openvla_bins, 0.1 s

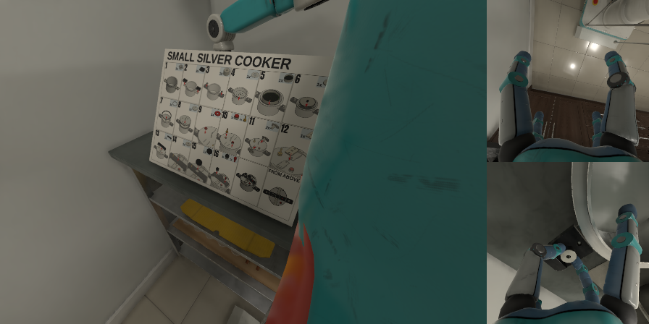R -65 -239 628, 0 79 62, -42 56 -71, 17, tips 0 -14 123, 87 0 116, 0 16 123, -87 0 116. L -342 241 -106, 0 79 61, 87 -31 40, 126, tips 0 73 123, 73 0 123, 0 -73 123, -73 0 123. Base. Head -60 38. Camera 292, 0 -79 -62

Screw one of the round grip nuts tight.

128 128 128 128 151 145 4 128 128 128 128 128 128 128 128 128 129 128 129 128 128 128 128 128 128 255 128 128 128 128 128 128 128 128 128 128 128 128 128 128 128 128 128
